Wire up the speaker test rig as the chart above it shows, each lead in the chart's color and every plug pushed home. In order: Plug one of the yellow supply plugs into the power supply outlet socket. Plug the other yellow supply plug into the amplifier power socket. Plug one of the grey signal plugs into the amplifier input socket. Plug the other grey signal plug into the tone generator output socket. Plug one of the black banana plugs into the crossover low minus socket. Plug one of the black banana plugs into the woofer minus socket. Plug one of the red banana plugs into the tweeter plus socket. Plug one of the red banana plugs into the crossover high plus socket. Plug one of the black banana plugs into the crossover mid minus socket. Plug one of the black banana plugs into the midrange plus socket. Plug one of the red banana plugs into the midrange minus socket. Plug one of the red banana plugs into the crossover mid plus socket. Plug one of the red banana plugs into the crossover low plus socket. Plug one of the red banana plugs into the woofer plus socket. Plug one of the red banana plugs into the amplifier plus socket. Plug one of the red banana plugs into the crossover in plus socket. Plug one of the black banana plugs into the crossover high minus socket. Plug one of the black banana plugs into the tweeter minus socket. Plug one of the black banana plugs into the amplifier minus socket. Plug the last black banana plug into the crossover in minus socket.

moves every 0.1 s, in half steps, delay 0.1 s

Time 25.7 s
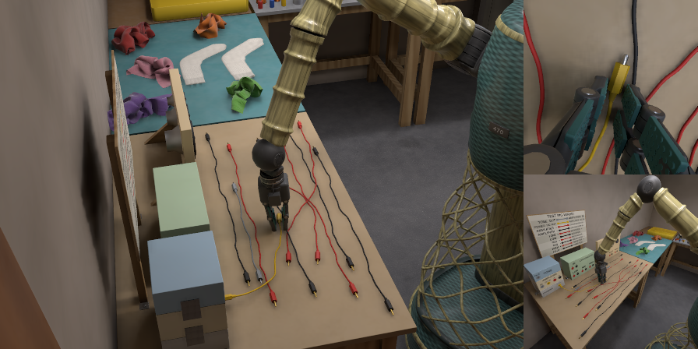C536 R506795594511599501599489500019e546634637

R500502500500500500481
hold
hold
hold
hold
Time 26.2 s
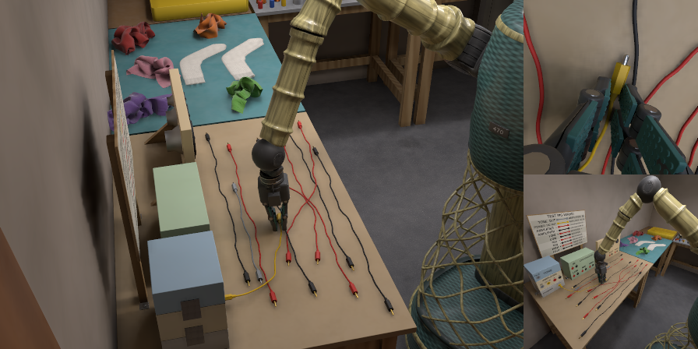C536 R506795595511599501599489500013e546635637

hold
R499486498501500502500
R499468492501496504500e516476503
R498444480501486510500
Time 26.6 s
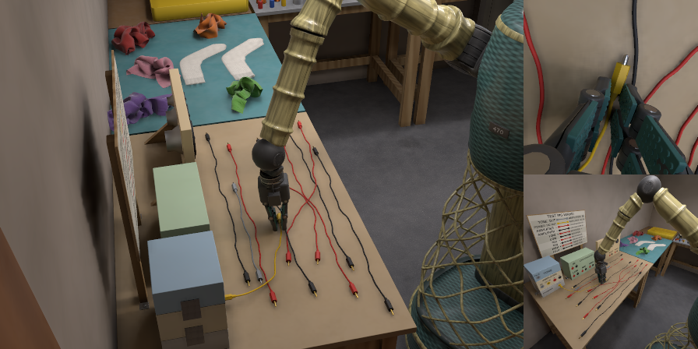C536 R506794594510599501599490500012e547634637

R497432465501474516500
R498430440502462514500
R498440421503454510500
R495458413504448505500e512498479
